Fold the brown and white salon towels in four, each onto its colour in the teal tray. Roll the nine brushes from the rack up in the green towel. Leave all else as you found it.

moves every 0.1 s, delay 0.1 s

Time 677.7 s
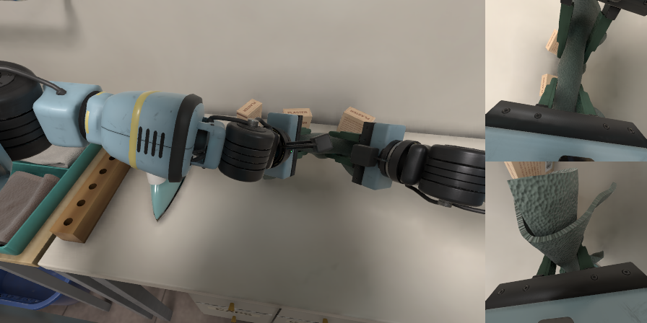C549 R548591342455548576491582443033e630547253 L535591344560551561491581442034e426547312 E509549

hold
hold
hold
R500500497 L500500497
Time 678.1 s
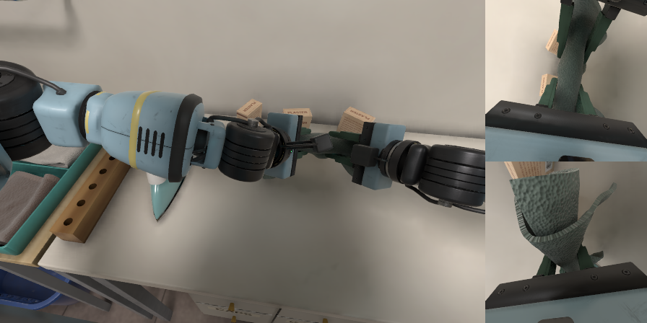C549 R548591342455548576491582443033e630547253 L535591344560551561491581442034e426547312 E509549

R499501495 L499501495
R499502494 L499502494
R498502493 L499502494
R499502493 L499502493
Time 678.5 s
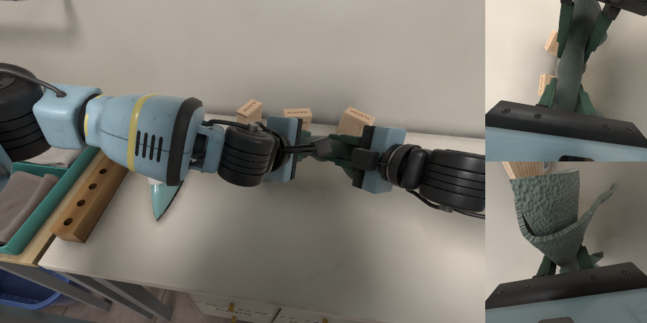C549 R548592340455548576491582443033e631547252 L535592342560551561491581442033e426547312 E509549

R499502493 L499503493
R499503493 L499503493
R499503493 L499503493
R499503492499500501500e502507496 L499504492
